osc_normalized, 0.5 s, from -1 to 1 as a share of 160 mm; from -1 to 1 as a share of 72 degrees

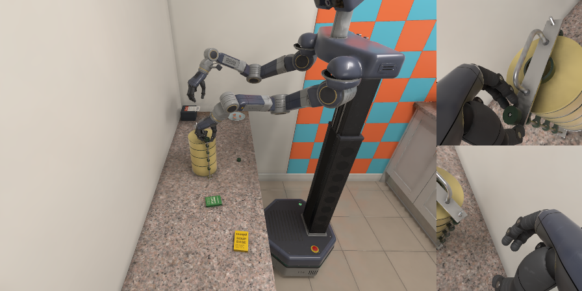R 639 -169 344, 0 0 -100, 77 64 0, 42, tips 15 19 125, 24 75 125, 6 75 125, -10 40 66, -21 39 60. L 574 101 258, 0 0 -100, -96 29 0, 29, tips 15 -24 124, 24 -69 125, 7 -69 125, -10 -40 66, -21 -39 59. Base. Camera 474 1012 872, 4 -81 -58, -100 -3 -3

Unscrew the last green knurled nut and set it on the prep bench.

[0.000, 0.000, 0.000, 0.000, 0.000, 0.000, 0.13, 0.000, 0.000, 0.000, 0.000, 0.000, 0.000, 0.000, 0.000, 0.000, 0.000, 0.000, 0.000, 0.000, 0.000, 0.000, 0.000, 0.000, 0.000, 0.000, 0.000, 0.000, 0.69, 0.001, -0.035, 0.000, 0.000, 0.043, 0.000, 0.000, 0.049, 0.000, 0.000, 0.000, 0.000, 0.000, 0.000, 0.000, 0.000, 0.000, 0.000]
